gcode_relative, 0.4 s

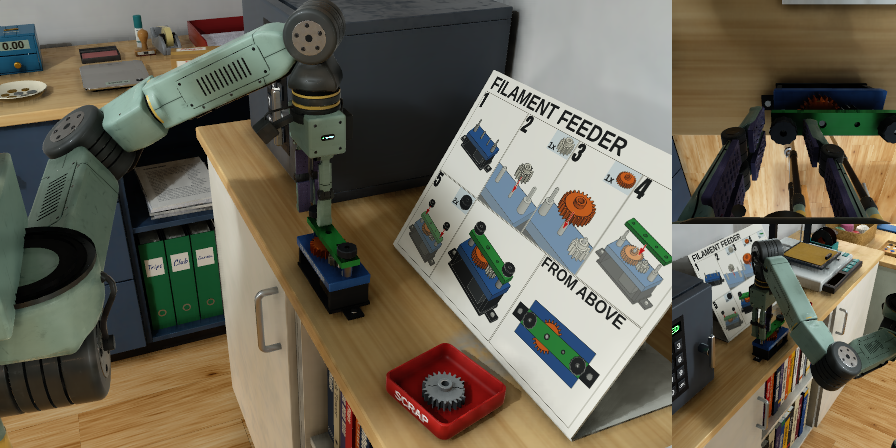R 577 226 961, 0 0 -100, 5 -100 0, 38. Base. Camera 340 -564 1405, 27 82 -50, 95 -32 0

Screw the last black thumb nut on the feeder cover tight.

G91 G1 X0.0 Y0.0 Z0.0 A0.0 B0.0 C13.6 S37.5
